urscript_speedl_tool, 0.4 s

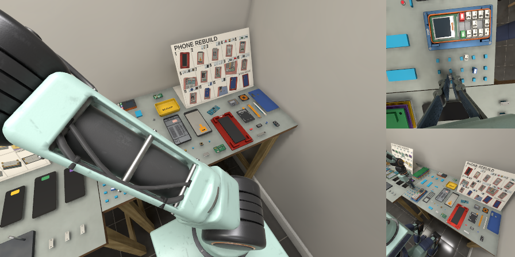R -334 637 285, 0 100 0, 58 0 -81, 9. Base. Camera 659, 0 78 62, 100 0 0

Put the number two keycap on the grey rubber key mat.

speedl(in_tool([0.000, 0.000, -0.006, 0.00, 0.00, 0.00]), a=5)
rq_move(240)
set_base([0.000, 0.000, 0.000])
